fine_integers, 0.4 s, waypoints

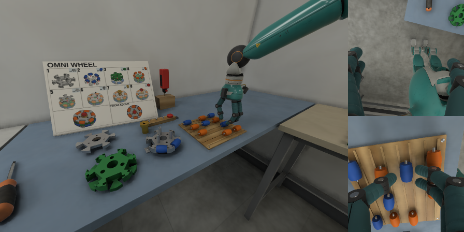R 375 -513 44, 0 0 -100, -97 25 0, 28, tips 0 -23 145, 12 22 147, -12 22 147. L 361 239 452, 0 0 -100, 0 -100 0, 126, tips 0 75 145, 12 -74 147, -12 -74 147. Base. Head -40 26. Camera 178 -59 269, 69 -58 -43, -64 -77 0
37525,-51329,4438,19189,-24822,-41,2832,0,-2343,14527,1151,2162,14681,-1152,2236,14690,36138,23935,45190,31415,15,-18,12610,0,7514,14545,1152,-7406,14654,-1151,-7406,14654,0,0,0,-6987,4479

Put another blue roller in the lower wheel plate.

37522,-51345,2704,19118,-24907,-4,2798,0,-2292,14532,1151,2137,14673,-1152,2245,14685,36116,23944,45253,31412,16,-2,12610,0,7515,14544,1152,-7407,14654,-1151,-7407,14654,20,-65,-7,-6984,4479
